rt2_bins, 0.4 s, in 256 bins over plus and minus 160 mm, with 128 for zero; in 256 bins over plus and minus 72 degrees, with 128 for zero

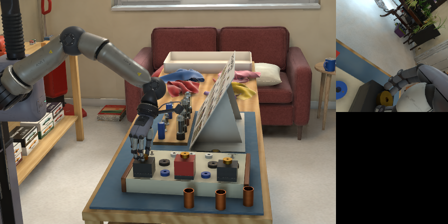R 536 -300 113, -1 -2 -100, -35 -94 2, 26, tips 11 19 105, 20 58 105, 5 57 105, -8 36 47. Base. Camera 800 -1706 718, -13 94 -31, 99 12 -3

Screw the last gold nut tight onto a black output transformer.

0 128 128 128 128 129 210 147 129 127 128 128 129 128 128 129 128 128 127 133 128 128 128
